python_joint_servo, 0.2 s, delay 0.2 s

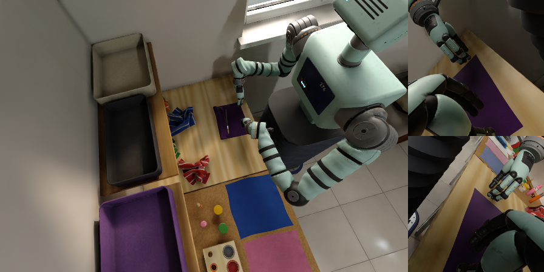R joints -10 13 8 129 97 -126 -19, 270 -224 38, 0 0 -100, 27 96 0, 26, tips 12 20 104, 18 59 105, 4 59 105. L joints 46 30 -70 115 65 -68 19, 294 -45 42, 1 -1 -100, -7 100 -1, 27, tips 13 -20 105, 18 -59 105, 4 -58 105. Torso joints 273. Base. Camera 568 332 955, -4 -40 -92, -96 25 -7
right.servo_j([-0.175, 0.222, 0.133, 2.255, 1.689, -2.198, -0.326])
right.gripper.move(0.026)
right.move_thumb(0.012, 0.020, 0.104)
right.move_index(0.018, 0.059, 0.105)
right.move_middle(0.004, 0.059, 0.105)
left.servo_j([0.798, 0.531, -1.217, 2.015, 1.141, -1.178, 0.328])
left.gripper.move(0.027)
left.move_thumb(0.013, -0.020, 0.105)
left.move_index(0.018, -0.059, 0.105)
left.move_middle(0.004, -0.058, 0.105)
torso.move(0.273)
base.move(0.000, 0.000, 0.000)

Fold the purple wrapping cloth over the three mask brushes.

right.servo_j([-0.181, 0.214, 0.135, 2.249, 1.678, -2.193, -0.343])
left.servo_j([0.826, 0.539, -1.265, 2.007, 1.241, -1.135, 0.155])
left.gripper.move(0.026)
